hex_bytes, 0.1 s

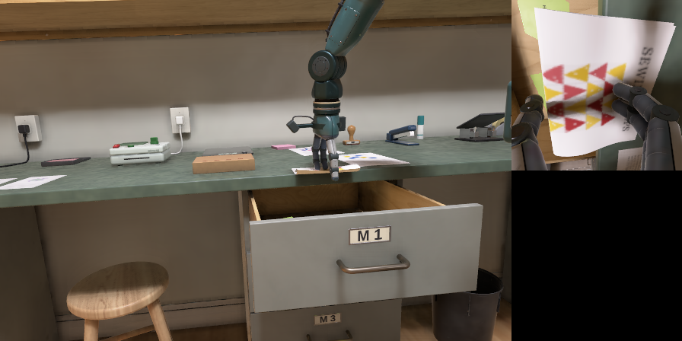R 156 139 739, -1 99 12, -15 -12 98, 69, tips 0 -61 122, 10 22 123, -10 21 123. Camera 336, -1 18 98, 100 5 0

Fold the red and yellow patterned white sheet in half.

7FD8057F98658087E35C5800800800800800800800800800
